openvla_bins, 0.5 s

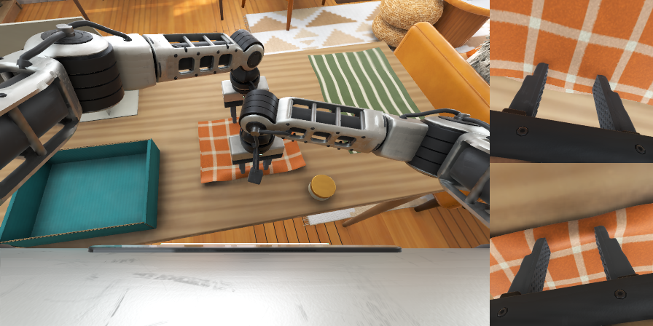R 24 9 548, 0 45 89, -99 15 -8, 49. L -1 -134 622, -1 46 89, -99 15 -8, 49. Base. Head 0 63. Camera 523, 0 -45 -89

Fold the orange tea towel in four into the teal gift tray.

128 130 133 128 128 128 115 128 131 133 128 128 128 115 128 128 128 128 128
